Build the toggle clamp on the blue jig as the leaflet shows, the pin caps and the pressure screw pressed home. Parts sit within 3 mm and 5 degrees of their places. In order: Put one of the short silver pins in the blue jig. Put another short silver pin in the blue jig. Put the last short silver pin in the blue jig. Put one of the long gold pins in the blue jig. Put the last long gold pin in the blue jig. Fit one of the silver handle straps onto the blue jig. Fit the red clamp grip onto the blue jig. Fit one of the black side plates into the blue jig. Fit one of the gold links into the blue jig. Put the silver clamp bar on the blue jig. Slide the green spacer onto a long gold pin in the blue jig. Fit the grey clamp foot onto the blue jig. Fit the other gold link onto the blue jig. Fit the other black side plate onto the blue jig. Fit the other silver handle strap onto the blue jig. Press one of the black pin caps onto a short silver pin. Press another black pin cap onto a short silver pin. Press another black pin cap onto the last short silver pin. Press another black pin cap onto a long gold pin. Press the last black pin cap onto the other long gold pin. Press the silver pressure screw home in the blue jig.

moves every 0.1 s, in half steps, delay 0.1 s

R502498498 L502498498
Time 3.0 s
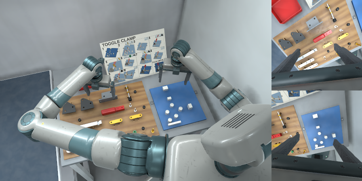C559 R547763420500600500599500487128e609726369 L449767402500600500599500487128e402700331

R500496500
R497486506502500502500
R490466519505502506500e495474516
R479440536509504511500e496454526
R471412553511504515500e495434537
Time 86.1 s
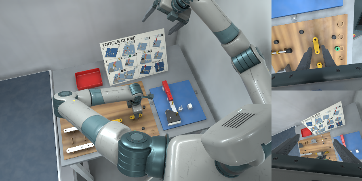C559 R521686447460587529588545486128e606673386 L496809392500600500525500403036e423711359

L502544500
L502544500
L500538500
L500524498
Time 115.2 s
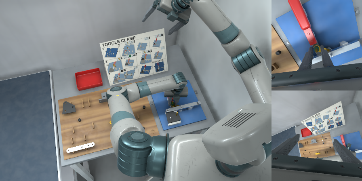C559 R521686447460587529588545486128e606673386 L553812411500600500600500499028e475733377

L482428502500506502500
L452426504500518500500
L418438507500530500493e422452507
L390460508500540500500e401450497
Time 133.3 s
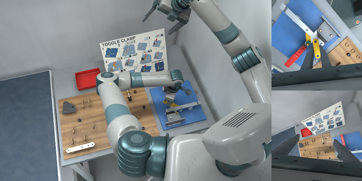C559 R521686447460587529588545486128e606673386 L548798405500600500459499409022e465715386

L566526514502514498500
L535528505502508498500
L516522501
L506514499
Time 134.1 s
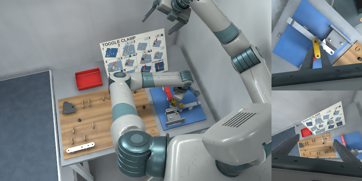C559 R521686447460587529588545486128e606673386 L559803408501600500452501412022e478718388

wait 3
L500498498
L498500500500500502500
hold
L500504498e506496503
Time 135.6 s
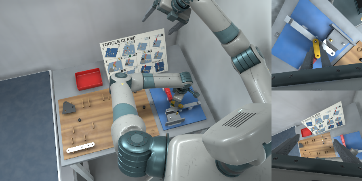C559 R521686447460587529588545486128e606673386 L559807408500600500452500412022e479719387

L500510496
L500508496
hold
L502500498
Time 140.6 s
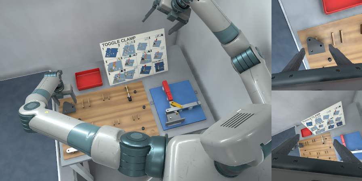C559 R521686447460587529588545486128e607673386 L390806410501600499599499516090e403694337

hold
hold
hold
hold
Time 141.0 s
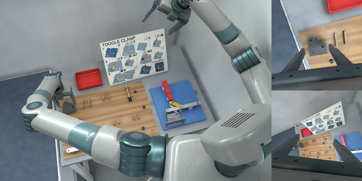C559 R521686447460587529588545486128e607673386 L389808410500600499599500517090e403696338

hold
hold
L504496498
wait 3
L502506500
L502518500
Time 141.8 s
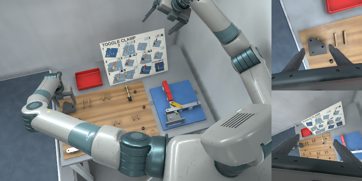C559 R521686447460587529588545486128e607673386 L390808410500600499599500517090e403696338

L504534500
L504542498
L504542498
L504536498
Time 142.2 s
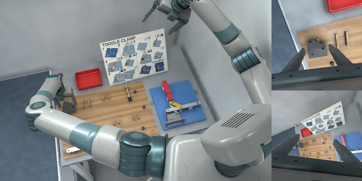C559 R521686447460587529588545486128e607673386 L390814410500600499599500517090e405699340

L502522498
hold
L502502498502500502500
L502498498502500502460
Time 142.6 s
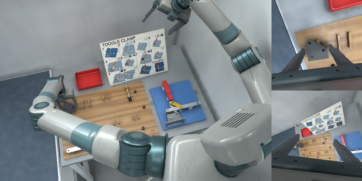C559 R521686447460587529588545486128e607673386 L390818410500600499599500517090e407702341

L502498498502500500460
L502496498500500500460
L502496498500500500490
L502494498500500500490
L502484498500500500490
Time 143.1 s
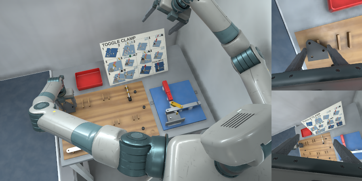C559 R521686447460587529588545486128e607673386 L390818410500600500599500517077e407702341

L504468498
L512436497
L526412494
L561406490
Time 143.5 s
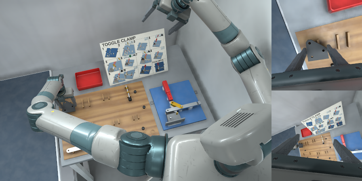C559 R521686447460587529588545486128e607673386 L390815410500600500599500517077e405700340

L597416487
L629442484500498500500
L647466485
L657482484e505500512
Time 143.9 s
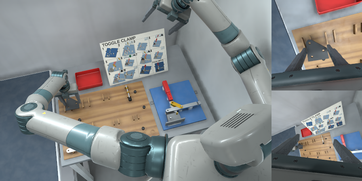C559 R521686447460587529588545486128e607673386 L402802409499600500599501517077e401691334

L659488483500498498500e510508519
L661490483e514514527
L659492481500498498500
L659492481
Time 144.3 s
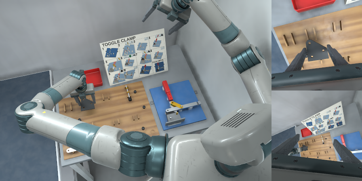C559 R521686447460587529588545486128e607673386 L426800407499600500598501518077e401691336

L661492481500498498500
L659492481
L661492481
L659492483500498500500e550546562
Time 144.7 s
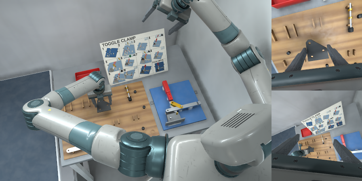C559 R521686447460587529588545486128e607673386 L450799404500600500598500519077e405696341

L659492483
L659492483500498500500
L659492483
L659494481500498498500
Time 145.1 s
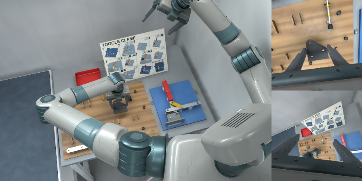C559 R521686447460587529588545486128e606673386 L475799402499600500598500520077e413704350

L659494481
L661492481e597556571
L661492481500498500500e605552573
L659492481e613550572
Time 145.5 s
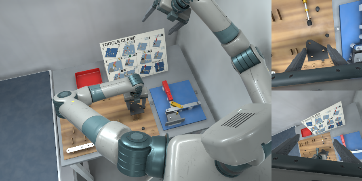C559 R521686447460587529588545486128e606673386 L499798399500600500598500521077e426713360

L659492483500498500500e621550567
L659492483e626548563
L657492482e632544556
L653496482500498500500e631540548
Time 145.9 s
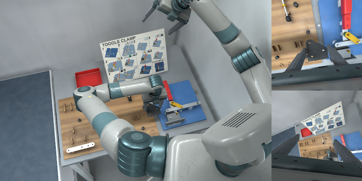C559 R521686447460587529588545486128e606673386 L524798397500600500597500522077e444721371

L643500483e626536541
L613514486e603532525
L579524489e573528511
L544528494e540520502
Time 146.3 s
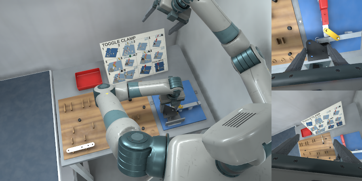C559 R521686447460587529588545486128e606673386 L546798394500600499597501523077e463727378

L520522496502500498500
L508514495
L502510496
L502506498
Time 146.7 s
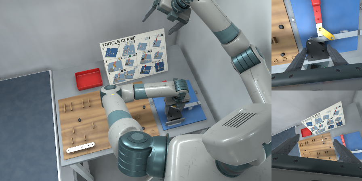C559 R521686447460587529588545486128e606673386 L551802394500600500597500523077e468730378

hold
hold
hold
hold
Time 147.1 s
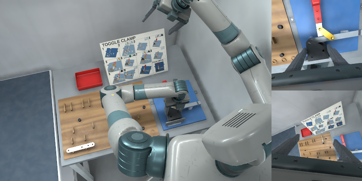C559 R521686447460587529588545486128e606673386 L551804394500600500597499523077e468730377

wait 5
L502498498
L502502498
L502506498500500502500
L502508498
L502510498
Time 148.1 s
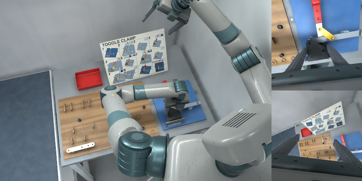C559 R521686447460587529588545486128e606673386 L551804394500600500597500523077e468731377

L502512498
L502512498
L502512498
L502512498
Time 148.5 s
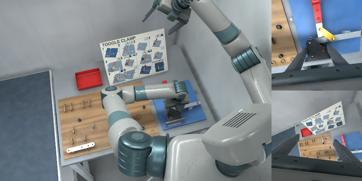C559 R521686447460587529588545486128e606673386 L551807394500600500597500523077e469731377

L502512496
L502510496
L502508496
hold
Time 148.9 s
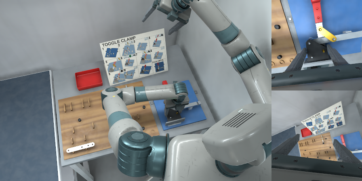C559 R521686447460587529588545486128e606673386 L551809394500600500597500523077e469732376

hold
hold
L502502498500500500510
L502502498500500500508
hold
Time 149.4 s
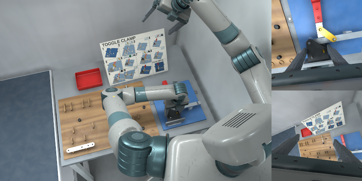C559 R521686447460587529588545486128e606673386 L551809394500600500597500523083e469733376

L500498498
L500490498
L500480498
L493462495500502500500
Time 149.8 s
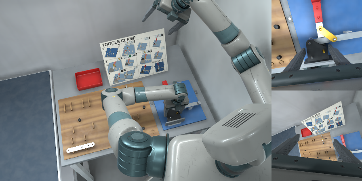C559 R521686447460587529588545486128e606673386 L551809393500600500597500523085e469733376

L481444490500506500500
L454438480500514500500
L421444469500524500500e419456495
L394462457500534500460e394452482
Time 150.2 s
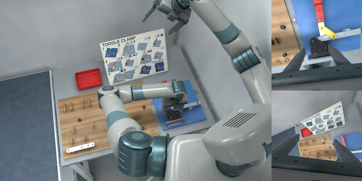C559 R521686447460587529588545486128e606673386 L547802392500600500598500519085e466730376

L375480449498540500460
L367492446498544500462
L362498444498544502500
L362500444498546502500
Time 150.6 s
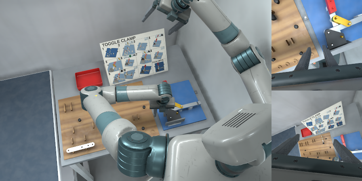C559 R521686447460587529588545486128e606673386 L528798385501600500600499498038e447723372

L362500442498546502500
L360500442500546500500
L360500444500544500500e384428418
L360500444500544500500
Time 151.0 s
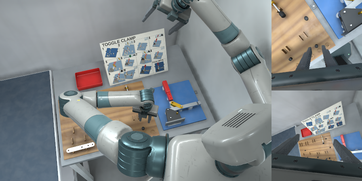C559 R521686447460587529588545486128e606673386 L506799377500600500596500473038e428715361

L360500444500544500500
L360500444500544502500
L360500444500544502500
L362500442498546502500
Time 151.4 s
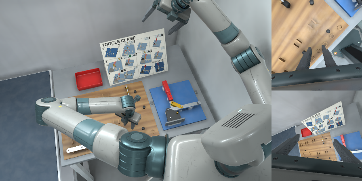C559 R521686447460587529588545486128e606673386 L484799369500600501587500451038e410703347

L362500444500546500500
L360500444500546500500
L360500444500544500500
L360500444500544500500
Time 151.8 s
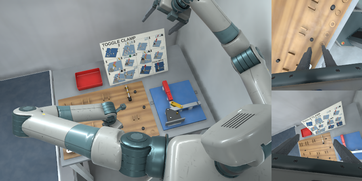C559 R521686447460587529588545486128e606673386 L462800361500600500573500431038e399689330

L360500444500544500500
L358500445500546502500
L360498444500546502500
L360502444500544502500
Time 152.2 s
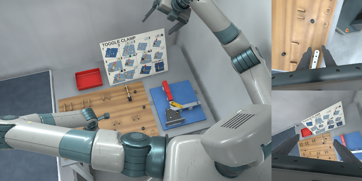C559 R521686447460587529588545486128e606673386 L440800353500600500554500416038e393676315

L365504446500544500500
L377512451500540500500
L398524461502534500500
L427534473502524502500
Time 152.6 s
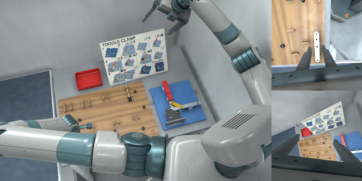C559 R521686447460587529588545486128e606673386 L419802345501600500533499406038e391665306

L458538482
L483532491
hold
hold
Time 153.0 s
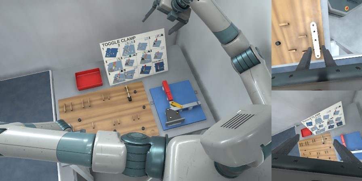C559 R521686447460587529588545486128e607673386 L412808343500600500526500403038e391666306

L502500496500500500500
hold
hold
hold
